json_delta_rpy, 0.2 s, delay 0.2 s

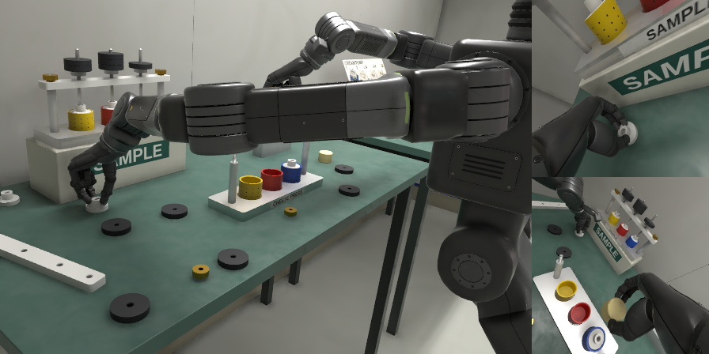R 485 -6 1053, 1 0 -100, 91 42 0, 37, tips 15 19 124, 24 71 125, 7 71 125, -10 43 56, -22 41 51. L 665 380 878, 0 -1 -100, -91 -41 0, 13, tips 15 -32 124, 24 -61 125, 6 -61 125, -10 -41 57, -21 -41 52. Base. Camera -121 855 1272, 55 -76 -35, -78 -61 9

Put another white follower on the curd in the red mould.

{"right": {"position": {"x": -3.5, "y": 5.8, "z": -30.2}, "rotation": {"roll": 0.1, "pitch": -0.1, "yaw": 0.2}, "grip": 0.24}, "left": {"grip": 0.00}}
